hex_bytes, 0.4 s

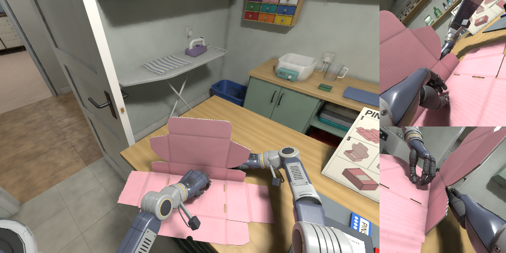R 169 635 455, -43 90 12, -85 -44 29, 30, tips 56 104 74, 27 143 96, 4 153 102, -17 145 98, -40 123 85. L 53 616 362, 30 90 31, -62 43 -66, 12, tips 15 -34 124, 21 -61 125, 4 -61 125, -12 -62 121, -27 -63 109. Base. Head 14 40. Camera 1489, 0 65 76, 100 0 0

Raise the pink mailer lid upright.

84280A7EC7F77DC7D3A977FA80180D800800800800800800800800800800800800800800800800800800B3C800800800800800800800800800800800800800800800800800800800800
